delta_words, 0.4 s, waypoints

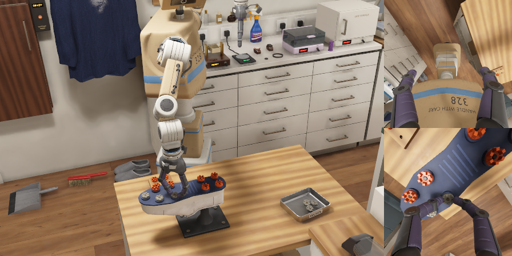R -95 895 1139, -1 100 0, 87 0 -49, 17, tips 0 -17 145, 0 17 145. L 186 611 1838, 0 100 0, -14 0 -99, 126, tips 0 75 146, 0 -74 147. Base. Camera 1880, -2 50 87, 100 4 0

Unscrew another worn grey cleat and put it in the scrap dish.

R down 2 ccw 9 close 15t500525487i500464479 L right 0 B500500500
